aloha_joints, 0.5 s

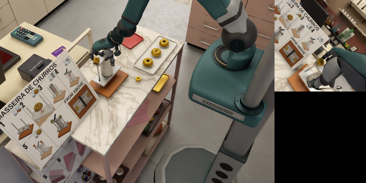R joints -12 39 120 -16 0, 564 120 218, 0 0 -100, 98 20 0, 55, tips 15 1 125, 15 97 125, 6 44 74. Torso joints 938. Base. Camera -27 812 1135, 32 -53 -78, -86 -51 0
[-0.204, 0.672, 2.102, -0.283, 0.004, 0.57, 0.015, 0.001, 0.125, 0.015, 0.097, 0.125, 0.006, 0.044, 0.074, 0.938, 0.000, 0.000, 0.000]

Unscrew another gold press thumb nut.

[-0.204, 0.697, 2.051, -0.255, 0.004, 0.41, 0.015, 0.011, 0.126, 0.016, 0.082, 0.127, 0.006, 0.044, 0.071, 0.938, 0.000, 0.000, 0.000]
